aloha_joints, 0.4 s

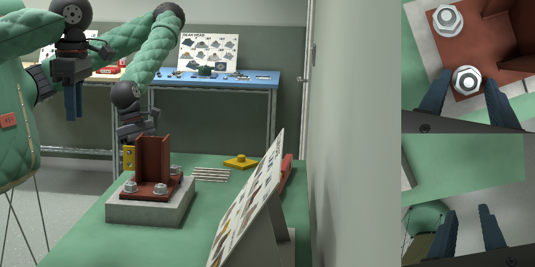R joints 125 71 -99 103 -73 111 26, 658 -520 335, 0 0 -100, 14 -99 0, 28. L joints 120 21 -114 121 -95 59 79, 642 -89 96, 35 -14 -93, -38 -92 -1, 44. Torso joints 551. Camera 1267 -1611 602, -28 93 -24, 96 29 2
[2.097, 0.365, -1.998, 2.115, -1.662, 1.038, 1.377, 0.40, 2.186, 1.242, -1.722, 1.791, -1.279, 1.941, 0.446, 0.25, 0.551]

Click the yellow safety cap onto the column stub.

[2.125, 0.377, -1.986, 2.117, -1.623, 1.046, 1.354, 0.40, 2.186, 1.242, -1.722, 1.792, -1.280, 1.941, 0.446, 0.25, 0.552]
